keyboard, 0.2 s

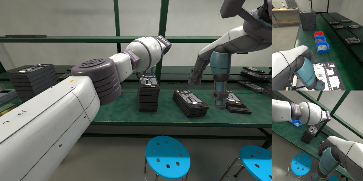R 205 151 294, 0 100 0, 2 0 100, 119, tips 21 -13 152, 30 130 154, 6 130 155. L 67 279 771, 19 87 46, 96 -25 8, 53, tips 21 -7 153, 22 -108 155, 9 -54 93. Camera 506, 0 47 88, 100 0 0

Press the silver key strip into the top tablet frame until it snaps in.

L> r1 x1
